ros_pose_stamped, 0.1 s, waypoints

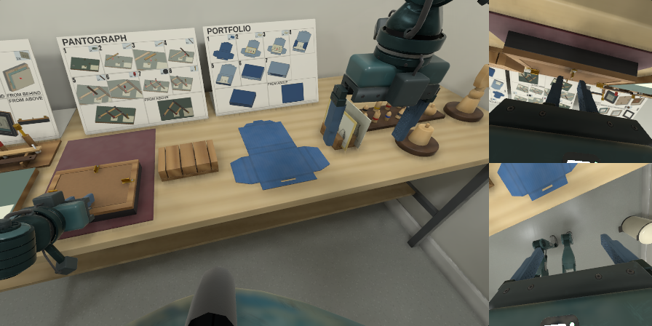R 392 -234 256, 0 0 -100, 0 -100 0, 110. L 461 328 60, 82 10 -56, -12 99 0, 28. Base. Camera 111 -8 489, 71 -7 -70, -10 -99 0
right_pose: {position: {x: 0.3922, y: -0.2342, z: 0.2559}, orientation: {x: -1.000, y: 0.000, z: 0.000, w: 0.000}}
right_gripper: {position: 0.1100}
left_pose: {position: {x: 0.4611, y: 0.3283, z: 0.0601}, orientation: {x: -0.054, y: 0.881, z: 0.030, w: 0.470}}
left_gripper: {position: 0.0284}
base: {forward: 0.0000, left: 0.0000, turn_left: 0.000}

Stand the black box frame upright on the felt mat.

left_pose: {position: {x: 0.4602, y: 0.3283, z: 0.0581}, orientation: {x: -0.049, y: 0.797, z: 0.039, w: 0.601}}
base: {forward: 0.0002, left: 0.0004, turn_left: -0.001}
